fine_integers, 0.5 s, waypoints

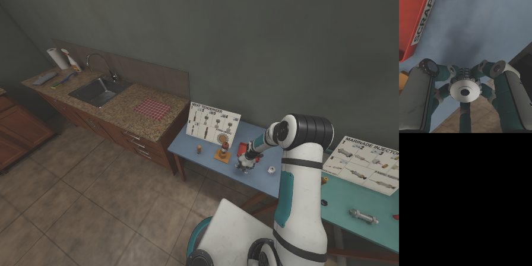R 512 179 81, -1 0 -100, -99 14 1, 42, tips 0 -28 146, 26 -8 145, 17 24 145, -18 24 146, -28 -8 146. Base. Camera 7 229 982, 52 33 -79, 54 -84 0
51164,17910,8133,20501,-23700,-12,4197,0,-2783,14566,2588,-785,14516,1667,2363,14542,-1826,2406,14631,-2843,-844,14603,0,0,0

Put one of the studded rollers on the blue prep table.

51069,17172,2732,20372,-23849,-2,2737,0,476,12400,-1518,527,11288,-1067,-1062,11346,988,-1335,11100,1564,199,11200,0,2,1
